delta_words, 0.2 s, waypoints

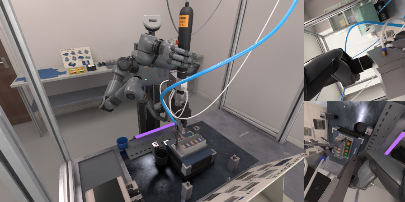R 86 423 685, 99 6 12, -6 100 -2, 61, tips 16 14 123, 28 92 124, 6 92 125, -14 43 56. L 139 149 569, 94 27 -19, 16 10 98, 5, tips 18 -29 122, 24 -54 125, 6 -47 121, -13 -48 120. Base. Camera 692, -1 47 88, 100 3 0

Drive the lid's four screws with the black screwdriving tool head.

R up 9 away 3 tipnear 1 close 15t503525495i498480500m500479497r500500501 L left 1 up 8 away 4 tipleft 1 close 5t502474491i498519492m500500500r500504499 B500500500
